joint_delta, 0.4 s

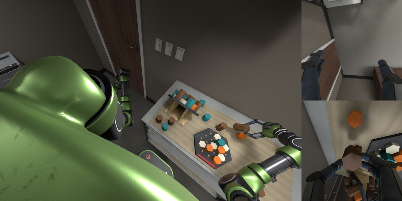R joints 24 23 88 48 -75 153, 656 -324 178, 16 43 -89, -95 -19 -26, 38, tips 0 -27 144, 12 28 146, -12 28 147. L joints 45 17 89 -37 -114 -64, 389 621 88, 15 19 -97, -98 18 -11, 126, tips 0 75 145, 12 -74 147, -12 -74 147. Torso joints 717. Base. Camera 89 44 849, 42 34 -84, 62 -78 0

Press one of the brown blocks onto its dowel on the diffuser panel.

R450463627388408503485t500527490i500477493m500476492 B500500500
